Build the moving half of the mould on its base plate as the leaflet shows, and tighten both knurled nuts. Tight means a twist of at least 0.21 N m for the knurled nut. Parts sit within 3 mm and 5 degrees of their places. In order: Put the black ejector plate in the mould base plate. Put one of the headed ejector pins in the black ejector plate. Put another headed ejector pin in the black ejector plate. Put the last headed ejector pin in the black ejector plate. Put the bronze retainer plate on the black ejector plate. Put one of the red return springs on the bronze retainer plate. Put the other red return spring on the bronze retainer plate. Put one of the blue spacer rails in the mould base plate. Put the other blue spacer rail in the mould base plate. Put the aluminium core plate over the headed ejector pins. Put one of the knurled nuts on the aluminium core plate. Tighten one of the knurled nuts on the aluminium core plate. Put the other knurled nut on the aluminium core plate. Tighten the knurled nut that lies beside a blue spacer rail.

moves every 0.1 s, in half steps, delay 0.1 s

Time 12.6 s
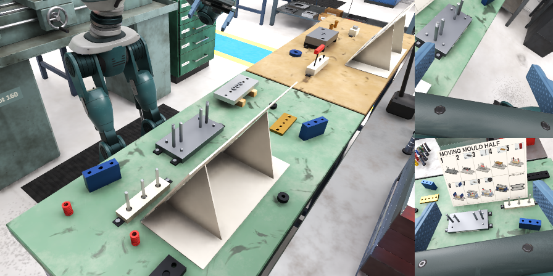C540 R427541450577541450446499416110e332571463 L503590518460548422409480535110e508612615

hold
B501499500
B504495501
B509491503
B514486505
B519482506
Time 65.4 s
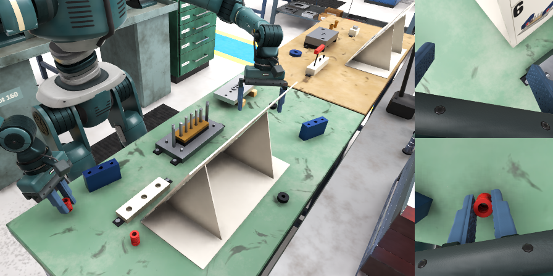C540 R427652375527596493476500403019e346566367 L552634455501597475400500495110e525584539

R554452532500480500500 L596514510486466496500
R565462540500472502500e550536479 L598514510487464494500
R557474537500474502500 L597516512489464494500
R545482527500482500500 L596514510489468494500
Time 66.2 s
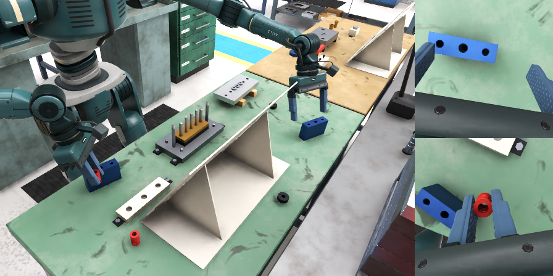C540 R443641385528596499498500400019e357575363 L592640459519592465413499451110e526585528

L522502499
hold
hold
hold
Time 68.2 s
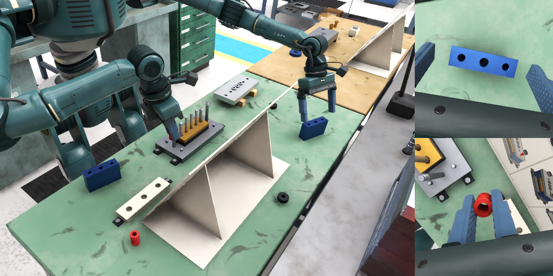C540 R487626412523596515554500416019e410586366 L596641459520591465413500451110e527584525

R502502516
R503504535
R506504557
R508506570
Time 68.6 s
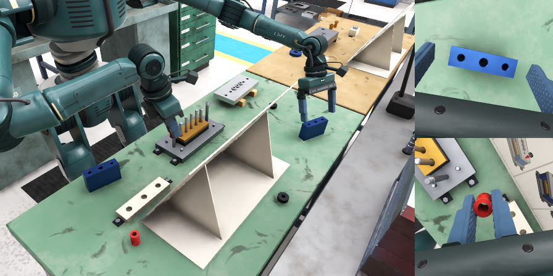C540 R487627416523596515554500416019e414588368 L596641459520591465413500451110e527584525

R507506578
R507506578
R508510574
R507514566
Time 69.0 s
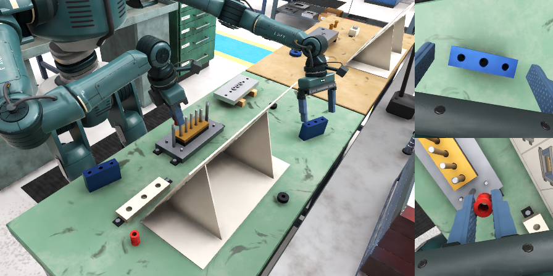C540 R489628433523596515554500416019e425591375 L596641459520591465413500451110e527584525

R504520545
R503522523
R501520508
R500516502
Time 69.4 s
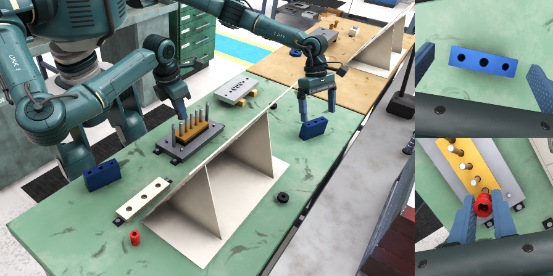C540 R490632441523596515554500416019e427593378 L596641459520591465413500451110e527584525

R500516500
R500518500
R500518500
R500514498
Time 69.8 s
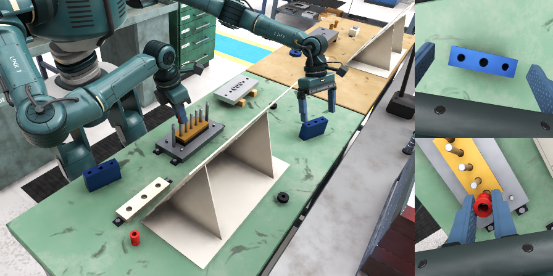C540 R490636442523596515554500416019e427595379 L596641459520591465413500451110e527584525

R502514500
hold
hold
hold
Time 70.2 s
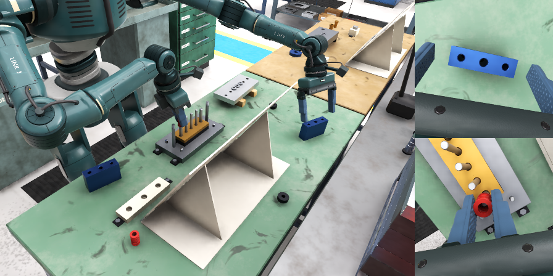C540 R490638441523596515554500416019e426595379 L596641459520591465413500451110e527584525

R502514500
R502530500
R502540500
R502538500
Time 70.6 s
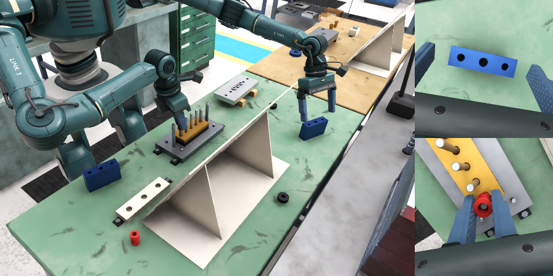C540 R490643441523596515554500416019e425598379 L596641459520591465413500451110e527584525

R502530500
R502520500
R502512500
hold
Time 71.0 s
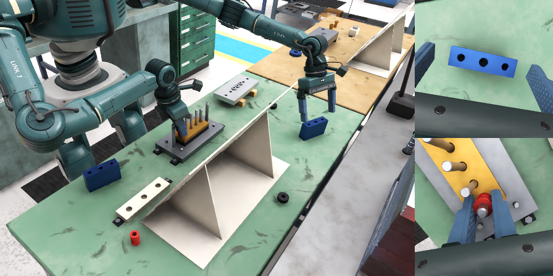C540 R490648441523596515554500416019e424599380 L596641459520591465413500451110e527584525

hold
R502502500500500500515
R502502500500500500513
hold
hold
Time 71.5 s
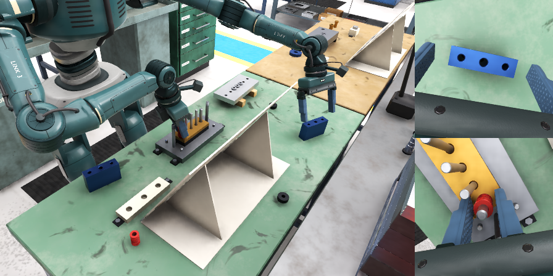C540 R490648442523596515554500416032e424599380 L596641459520591465413500451110e527584526

R498496500
R500482500
R500464498
R499446496
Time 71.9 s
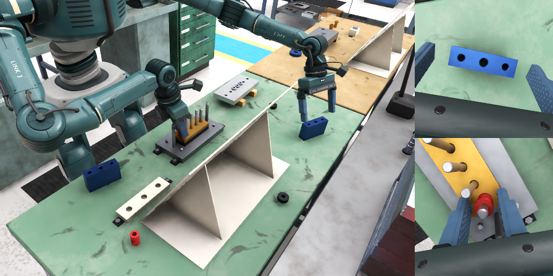C540 R490645441523596515554500416032e425598379 L596641459520591465413500451110e527584526

R496436487500500500514
R494440471500504500500
R489450452500508500500
R484464429500514500500
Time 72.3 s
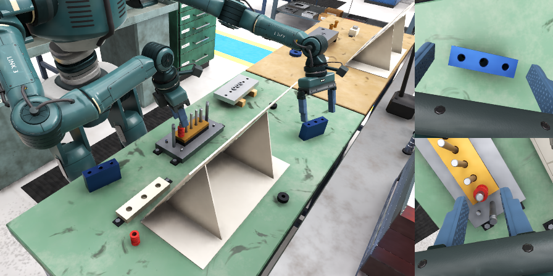C540 R489633437524596514552500415046e423592375 L596641459520591464413500451110e527584526

R481480410502518498500
R477496396502522498500
R475506391500524498500
R475512389500524498500
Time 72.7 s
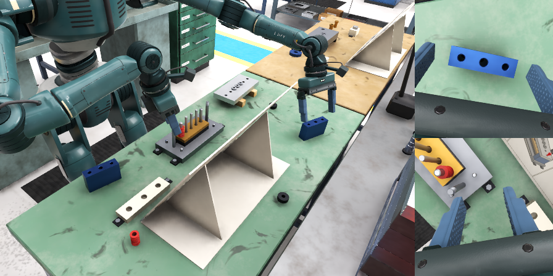C540 R484629417527596512540500408046e408589366 L596641459520591464413500451110e527584525

R475514389500524498500
R476514387500524498500
R476516387500526498500
R476514387500526498500
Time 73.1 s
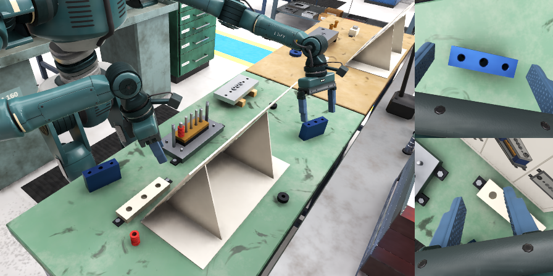C540 R479632393530595507522500403046e391586361 L596641459520591464413500451110e527584526

R475514389500524498500
R475516389500524498500
R477522394500522498500
R479534408498518498500
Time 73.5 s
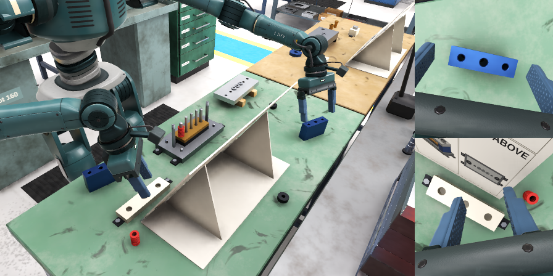C540 R474636369532595502504501400046e380584360 L596641459520591464413500451110e527584526

R484544429498510500500e484496500
R492548458500504500500
R499540482
R498526498
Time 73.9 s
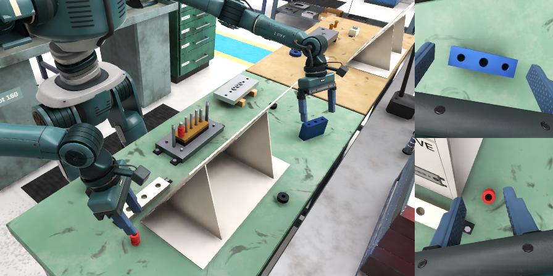C540 R471645356532595500497501400046e378584361 L596641459520591465413500451110e527584526

hold
hold
R500500500
R500502500
R500516500
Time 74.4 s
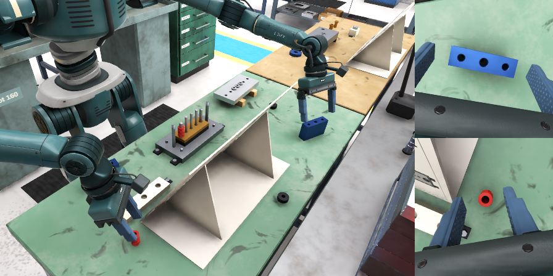C540 R471647356533595499497500400046e378585361 L596641459520591465413500451110e527584526

R500532502
R500544502
R500544500
R498536500
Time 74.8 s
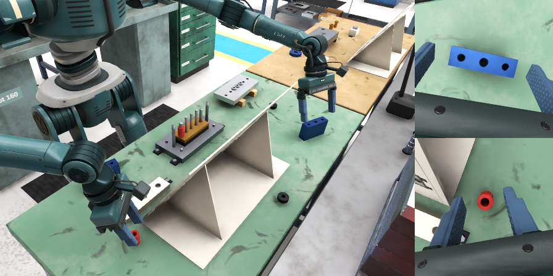C540 R470654356532595499497500400046e379588362 L596641459520591465413500451110e527584526

R500524500
R500512500
hold
R500500500
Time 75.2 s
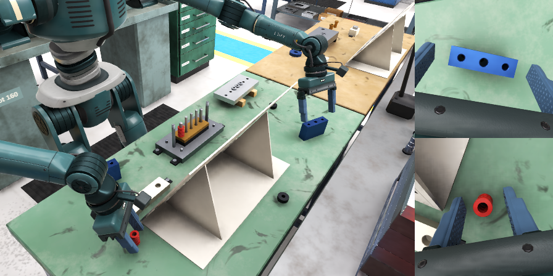C540 R470659356533595499497500400046e380589362 L596641459520591465413500451110e527584526

R500500500500500500462
hold
hold
hold
hold
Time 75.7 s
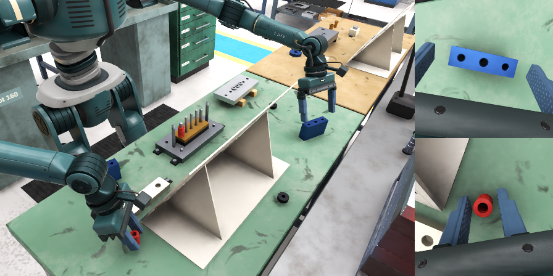C540 R470659356532595499497500400023e380589362 L596641459520591465413500451110e527584526

hold
R500496500
R500476502
R501452504
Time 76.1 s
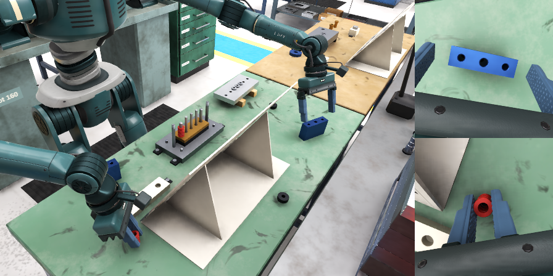C540 R470658356532595499497500400019e379588362 L596641459520591465413500451110e527584526

R506430517
R510420530
R511432536
R509454534
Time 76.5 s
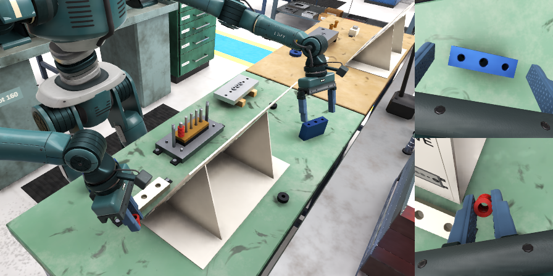C540 R472643360533594499497500400019e379584360 L596641459520591465413500451110e527584526

R507476521500500500500
hold
hold
hold
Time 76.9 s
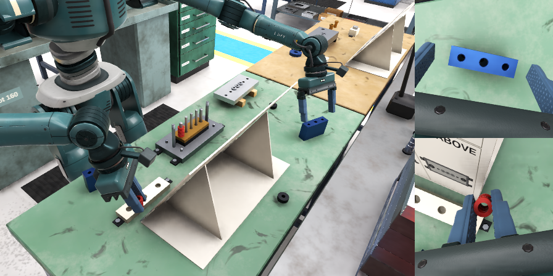C540 R473638364533595499497500400019e380584360 L596641459520591465413500451110e527584526

R508488517
R513476538
R521468564
R527468583
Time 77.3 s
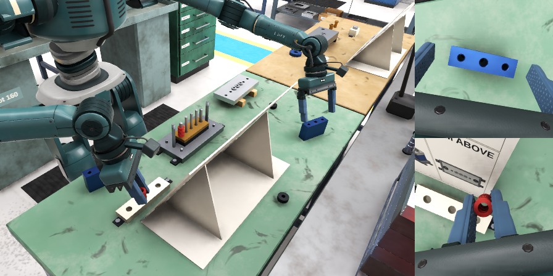C540 R476634372533594499497500400019e383584360 L596641459520591465413500451110e527584526

R531472593
R532478598
R534486600500494500500
R532490598500486500500
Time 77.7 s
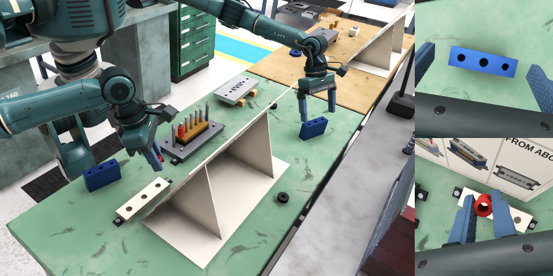C540 R483629392533595500499500400019e397587362 L596641459520591465413500451110e527584526

R531490593500474500500
R528490587500466500500
R527490583500464500500
R525490580500464500500
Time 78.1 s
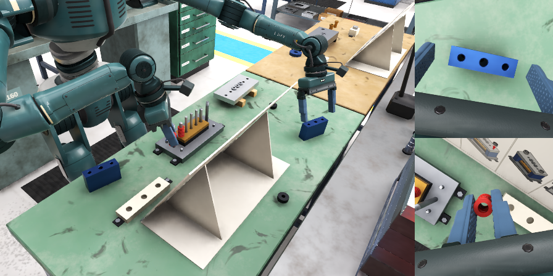C540 R489627412532595506521500402019e410589367 L596641459520591465413500451110e527584526

R525492582502462500500
R525492582502462500500
R525492582500464500500
R525490582500464500500
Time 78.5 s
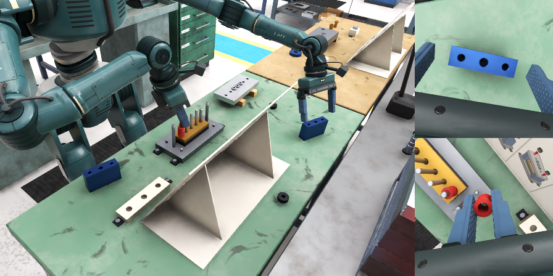C540 R494625429529595516547500412019e423589373 L596641459520591465413500451110e527584526

R525490580500462500500
R525492582500462500500
R525494582500464500500
R525498580500466500500
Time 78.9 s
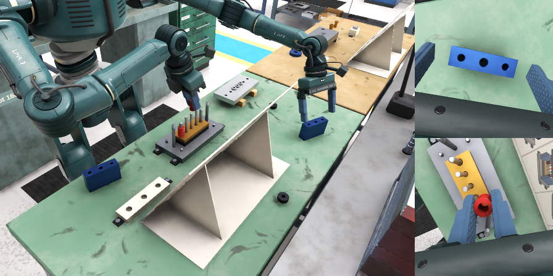C540 R500624447523595523570500428019e436587382 L596641459520591465413500451110e527584526

R522512572500472500500
R519524561500482498500
R512536540502490498500
R505540519
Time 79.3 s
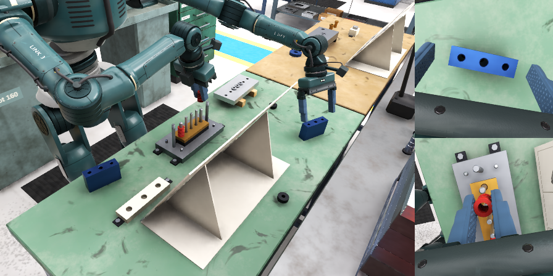C540 R504628460520595526580500440019e443589391 L596641459520591465413500451110e527584526

R501528506
hold
hold
hold
R502506500
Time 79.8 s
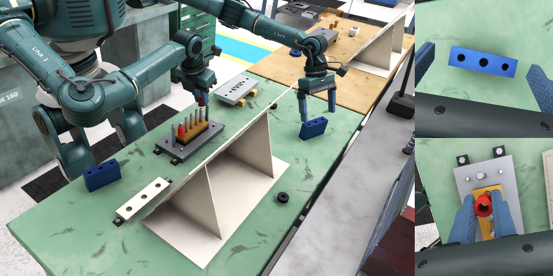C540 R504632461520594526580500440019e442590392 L596641459520591465413500451110e527584526

R502514500
R502518502
R500518500
R500518500
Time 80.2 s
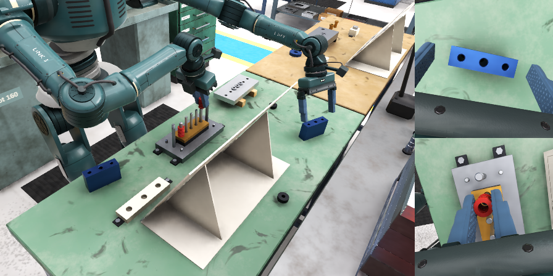C540 R504635461520594526580500440019e442592392 L596641459520591465413500451110e527584526

R500516500
R502516500
hold
hold
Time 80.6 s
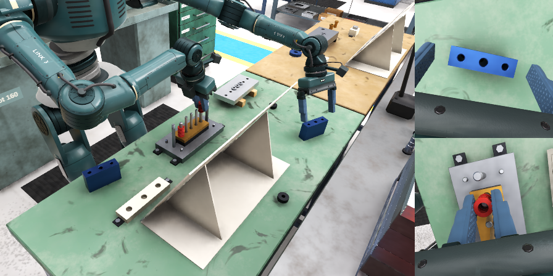C540 R504637461519595526580500440019e442593392 L596641459520591465413500451110e527584526

R502514500
R502530500
R502540500
R502538500
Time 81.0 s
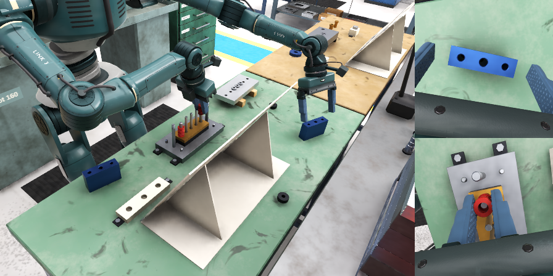C540 R504642461519594526580500440019e441595393 L596641459520591465413500451110e527584526

R502530500
R502520500
hold
R502502500
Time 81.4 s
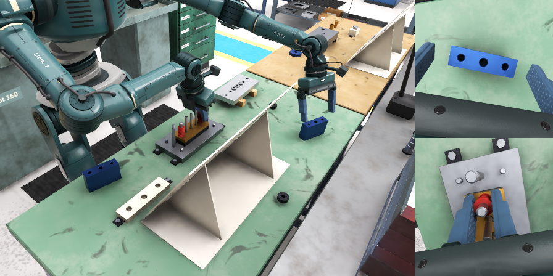C540 R504647461520594527580500440019e440597394 L596641459520591465413500451110e527584526

hold
hold
R502502500498500500514
hold
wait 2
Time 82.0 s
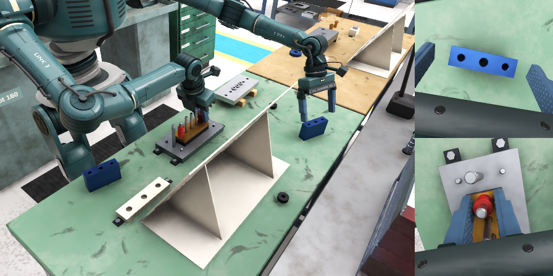C540 R504648461520595526580500440033e440597394 L596641459520591465413500451110e527584526

R500490502
R500476502
R496458497
R491444493
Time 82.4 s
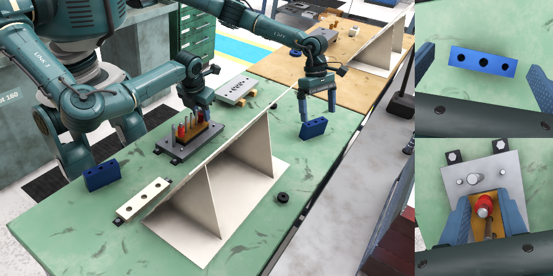C540 R504644461520595526580500440033e441595393 L596641459520591465413500451110e527584526

R480444481500496502500
R464454467498488502500
R445470450495476503540
R428484435491460507540
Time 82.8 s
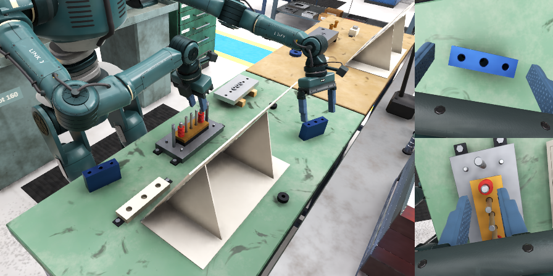C540 R498633456518595526584499445033e437590385 L596641459520591464413500451110e527584526

R421496428489450506540
R418500424487446506540
R416502421485444506540
R414502421485444504540
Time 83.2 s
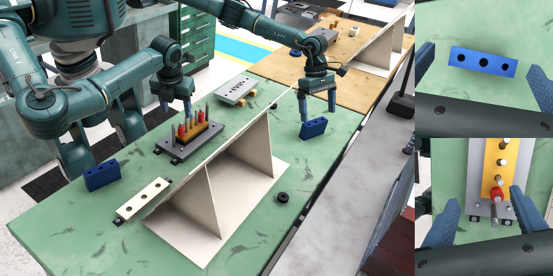C540 R482632440506597522598499478068e425585373 L596641459520591464413500451110e527584526

R415502419486444502537
R417502419486444502500
R419500420486444500500
R421500420486446498500
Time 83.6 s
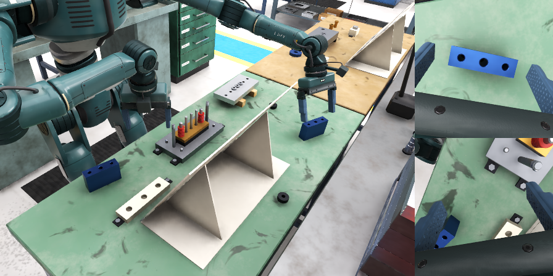C540 R464632423498599512598499520104e409580362 L596641459520591464413500451110e527584526

R422504422486448498500
R424508424486448496500
R433516434490458497500
R447530448494474499500
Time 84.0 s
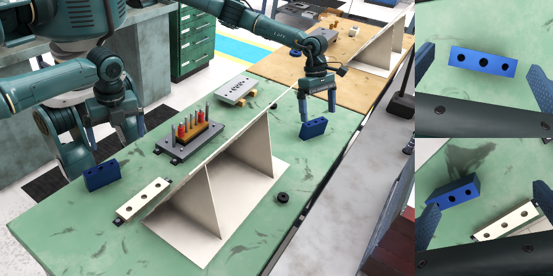C540 R447633407500600502583499555110e387574357 L596641459520591464413500451110e527584526

R465540465498488500500
R482542481498496500500
R493532493
hold
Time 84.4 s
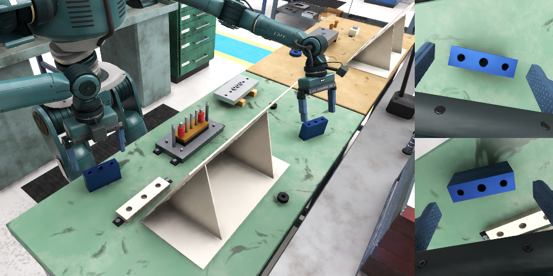C540 R440641400500600500578500563110e379576358 L596641459520591465413500451110e527584526

hold
hold
R500516500
R500532500
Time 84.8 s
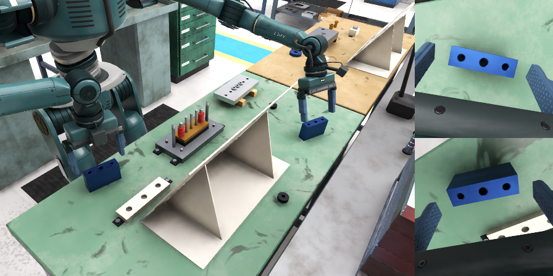C540 R440642400500600500578500562110e379576358 L596641459520591465413500451110e527584526

R500540502
R498542502
R500534500
R500524500500500500466
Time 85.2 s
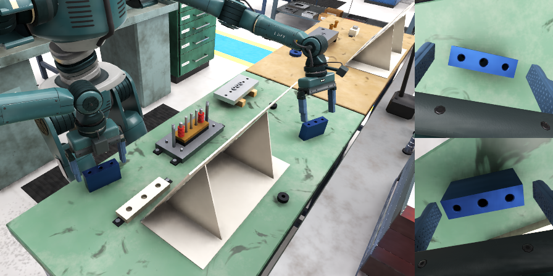C540 R440651400500600500578500562110e379580359 L596641459520591465413500451110e527584526

R500512500
hold
hold
hold
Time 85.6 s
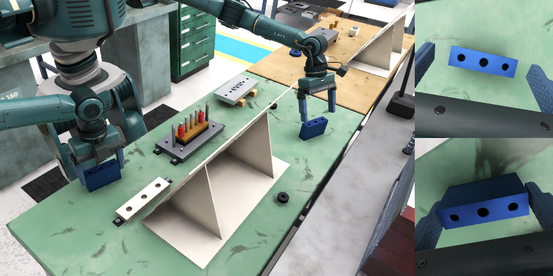C540 R440653400500600500578500562090e380580359 L596641459520591465413500451110e527584526

hold
R502496500
R504474503
R507450507500502500500
R522432515500514498500 L500500502
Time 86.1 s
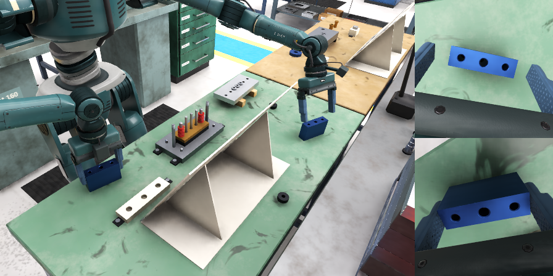C540 R440650401500600500578500562090e380579359 L596641459520591465413500451110e527584526

R534424527500528498500
R547430537500542500500
R551446542500548500500e580498505
R546464535500542498500e566500507
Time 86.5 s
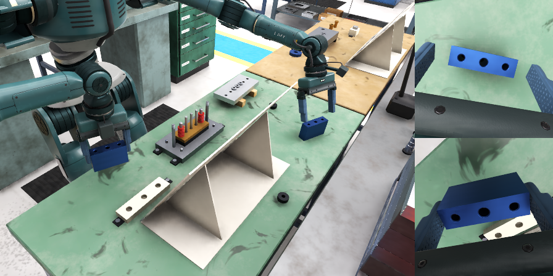C540 R448637407499600500591501542090e393578359 L596641459520591465413500451110e527584526

R533474525500532498500e546500507
R516484514500518500500e526500504
Re508502501
hold
